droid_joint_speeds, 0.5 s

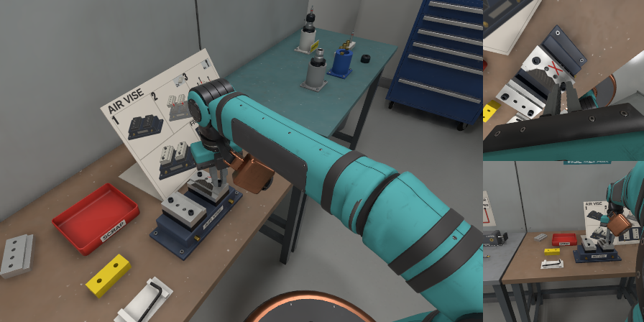R joints 32 -20 116 0 84 -166, 393 -211 976, -1 0 -100, -72 -69 0, 12. Camera 165 256 1525, 25 -69 -68, -94 -34 0

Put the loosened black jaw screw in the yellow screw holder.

[-0.18, 0.01, -0.13, 0.00, 0.12, 0.18, 1.00]
